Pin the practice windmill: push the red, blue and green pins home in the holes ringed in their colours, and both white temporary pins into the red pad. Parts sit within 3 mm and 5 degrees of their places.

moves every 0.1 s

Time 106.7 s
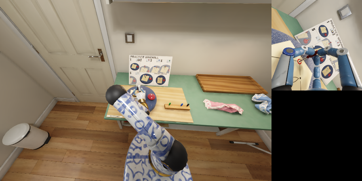C550 R510658388481500598585451517011t500485633i510505632m488507633e482587312 E500550

R500497500
R499496500t500502499
R500496500i499500500
R500497500m502498498
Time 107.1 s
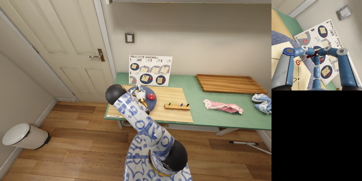C550 R509657388481500598585451517011t500485633i509505632m488507633e482585312 E500550

R500497500
R500497500
Rm501498499
R501498501i501500500
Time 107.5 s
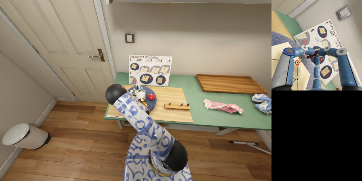C550 R509656388481500598585451517010t500485633i509505632m488508633e483584311 E500550

hold
hold
R500499500
hold
Ri499500500
